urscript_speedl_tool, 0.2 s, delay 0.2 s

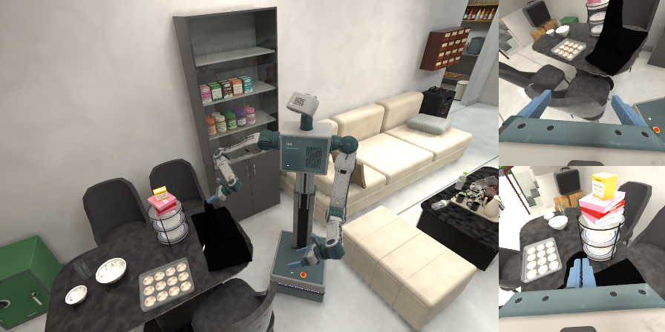R -339 1055 1224, -85 51 -8, -7 4 100, 2. L 140 1063 775, -79 56 23, 45 29 85, 110. Camera 2162, -4 55 83, 100 8 0

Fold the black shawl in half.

speedl(in_tool([0.051, -0.013, -0.038, 0.02, 0.18, 0.05]), a=5) # right
rq_move(250) # right
speedl(in_tool([0.000, 0.000, 0.000, 0.00, 0.00, 0.00]), a=5) # left
rq_move(0) # left
